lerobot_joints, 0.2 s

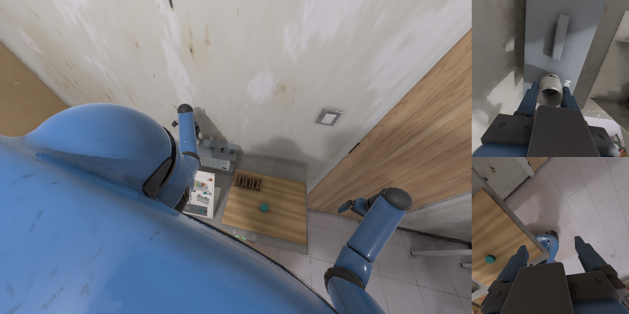R joints 4 20 92 0 -112 -4, 547 -251 216, 0 0 -100, 0 -100 0, 94. L joints 50 36 61 0 -97 -115, 441 646 191, 0 0 -100, -91 -42 0, 46. Torso joints 840. Base. Head 38 55. Camera 87 45 936, 45 35 -82, 62 -79 0
{"right_j1.pos": 4.3, "right_j2.pos": 20.1, "right_j3.pos": 91.5, "right_j4.pos": 0.0, "right_j5.pos": -111.7, "right_j6.pos": -4.3, "right_grip.pos": 100, "left_j1.pos": 50.0, "left_j2.pos": 35.7, "left_j3.pos": 61.4, "left_j4.pos": 0.0, "left_j5.pos": -97.1, "left_j6.pos": -115.4, "left_grip.pos": 49, "t1.pos": 840.5, "forward.pos": 0.0, "left.pos": 0.0, "turn_left.pos": 0.0, "pan.pos": 38.0, "tilt.pos": 55.0}

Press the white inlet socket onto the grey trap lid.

{"right_j1.pos": 4.3, "right_j2.pos": 20.1, "right_j3.pos": 91.5, "right_j4.pos": 0.0, "right_j5.pos": -111.7, "right_j6.pos": -4.3, "right_grip.pos": 100, "left_j1.pos": 50.0, "left_j2.pos": 35.6, "left_j3.pos": 60.7, "left_j4.pos": 0.0, "left_j5.pos": -96.3, "left_j6.pos": -115.4, "left_grip.pos": 38, "t1.pos": 840.5, "forward.pos": 0.0, "left.pos": 0.0, "turn_left.pos": 0.0, "pan.pos": 38.0, "tilt.pos": 55.0}
